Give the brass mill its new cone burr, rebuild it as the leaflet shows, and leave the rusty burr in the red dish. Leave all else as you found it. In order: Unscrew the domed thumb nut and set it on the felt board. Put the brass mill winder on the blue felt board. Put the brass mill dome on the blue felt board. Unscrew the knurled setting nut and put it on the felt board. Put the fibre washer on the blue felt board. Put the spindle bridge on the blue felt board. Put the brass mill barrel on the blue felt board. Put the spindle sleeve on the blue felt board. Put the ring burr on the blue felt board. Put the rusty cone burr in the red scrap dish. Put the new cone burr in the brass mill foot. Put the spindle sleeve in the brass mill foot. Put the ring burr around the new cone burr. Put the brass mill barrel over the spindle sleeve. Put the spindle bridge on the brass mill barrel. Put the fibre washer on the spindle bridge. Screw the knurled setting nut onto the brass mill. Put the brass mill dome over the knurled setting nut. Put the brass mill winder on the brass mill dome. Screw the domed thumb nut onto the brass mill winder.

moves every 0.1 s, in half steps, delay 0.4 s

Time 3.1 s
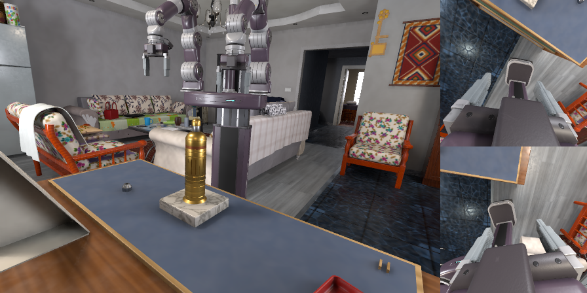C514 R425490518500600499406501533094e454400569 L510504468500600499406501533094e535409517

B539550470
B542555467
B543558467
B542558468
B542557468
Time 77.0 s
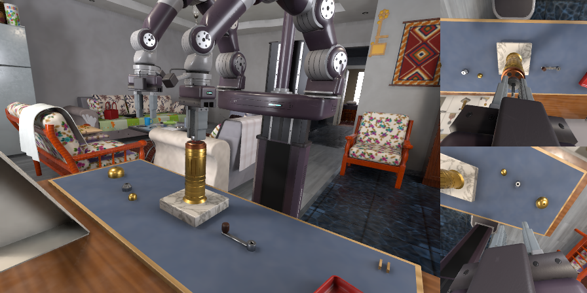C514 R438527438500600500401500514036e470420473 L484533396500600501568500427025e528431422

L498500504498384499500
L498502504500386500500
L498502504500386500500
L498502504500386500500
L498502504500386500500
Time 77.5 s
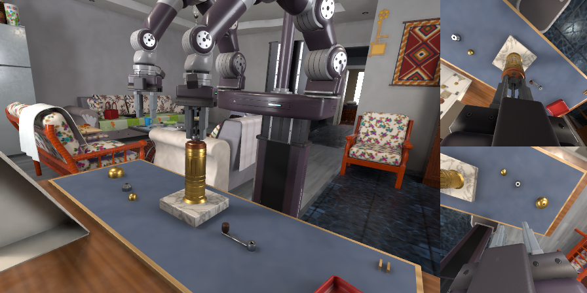C514 R438527438500600500401500514036e470420473 L484533396500600501599500490025e528430422

L498502504500386500500
L498502504500386500500
L500500504500386500500
L500500504500386500500
L500500504500386500500
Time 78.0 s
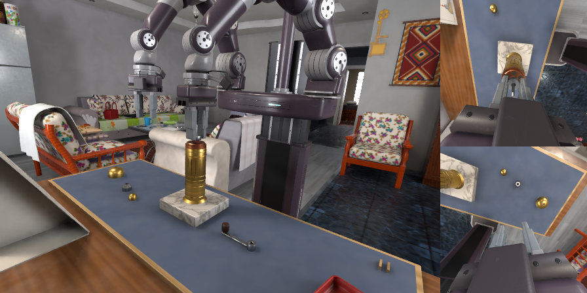C514 R438527438500600500401500514036e470420473 L484533396500600500560500580025e528430422

L500500504500386500500
L500500504500386500500
L500500504500386500500
L500502504500386500500
L500500504500386500500
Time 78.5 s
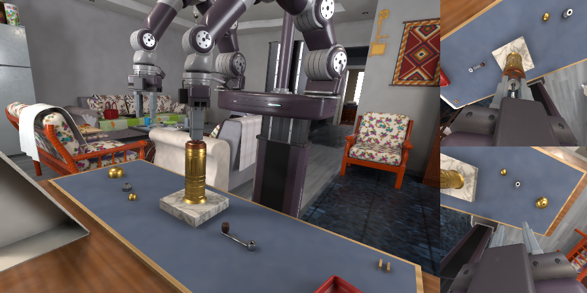C514 R438527438500600500401500514036e470419473 L484533396500600500462500593025e528430422

L500500504500386500500
L500500504500386500500
L500500504500386500500
L500500504500386500500
L498500504500384500500
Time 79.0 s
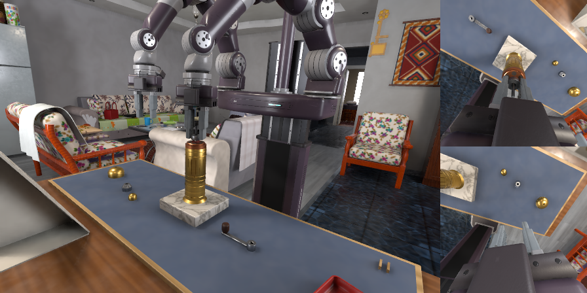C514 R438527438500600500401500514036e470419473 L484533396500600500400500506025e528430422

L497500505500386500500
L497500505500384500500
L497500505500384500500
L497502505500394500500
L497502505500432500500
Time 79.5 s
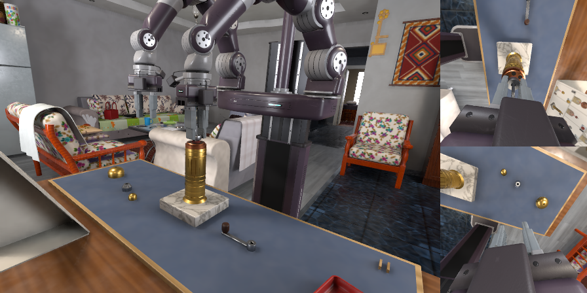C514 R438527438500600500401500514036e470419473 L484533396500600500444500417025e528430422

L497502505500474500500
hold
hold
L498502504500504500515
L498502504500514500500
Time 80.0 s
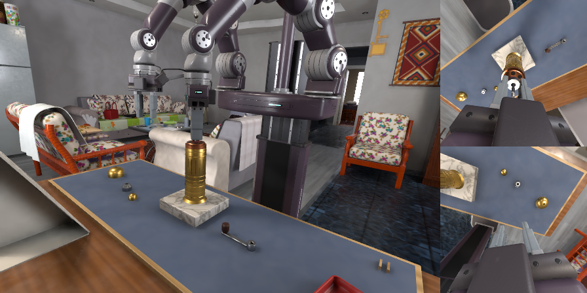C514 R438527438500600500401500514036e470420473 L484533396500600500522500402025e528430422

L498502504500550500500
L498500504500590500500
L499500502500610500500
L500500500500614500500
L499500502500614500500
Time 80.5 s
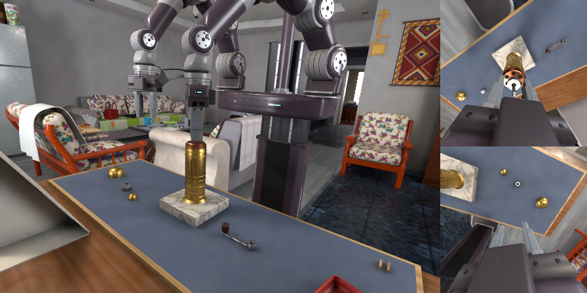C514 R438527438500600500401500514036e470420473 L484533396500600500515500401040e528430422

L499500502500614500500
L499502502500612500500
L499502502500612500500
L498502504500614500500
L498502504500614500500
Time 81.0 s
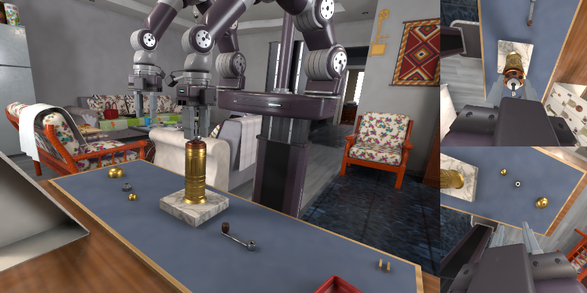C514 R438527438500600500401500514036e470420473 L484533396500600500420500441040e528430422

L498502504500614500500
L498502504500614500500
L498502504500614500500
L499502502498612499500
L499500502498614499500
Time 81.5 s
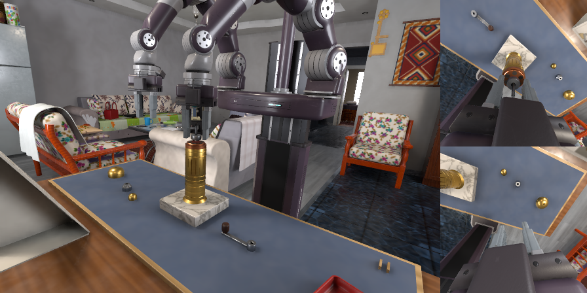C514 R438527438500600500401500514036e470420473 L484533396500600500404500528040e528430422

L498500504500614500500
L498500504500614500500
L499502502500614500500
L499502502498614499500
L499502502498614499500
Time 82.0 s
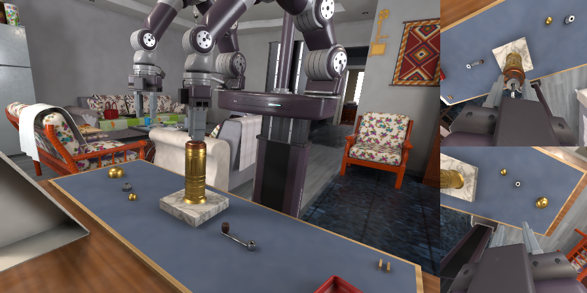C514 R438527438500600500401500514036e470420473 L484533396500600500474500596040e528430422

L498500504500614500500
L498500504500614500500
L498500504500612500500
L498500504500614500500
L499500502500614500500
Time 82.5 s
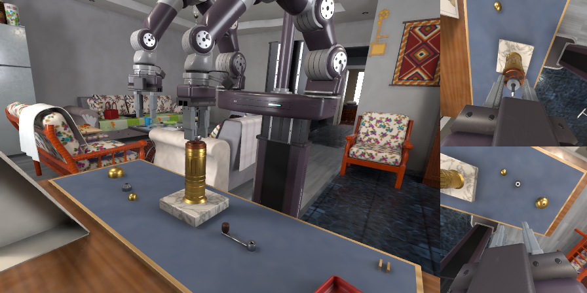C514 R438527438500600500401500514036e470420473 L484533396500600500569500572040e528430422

L499502502500612500500
L499502502499612502500
L498502504499608502500
L498500504500568500500
L498500504500526500500
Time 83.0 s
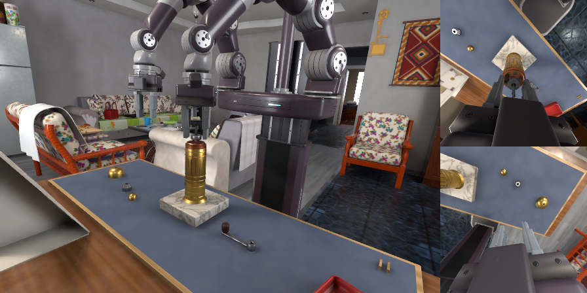C514 R438527438500600500401500514036e470420473 L484533396500600500598500479040e528430422

hold
L499502502500500500478
hold
hold
hold
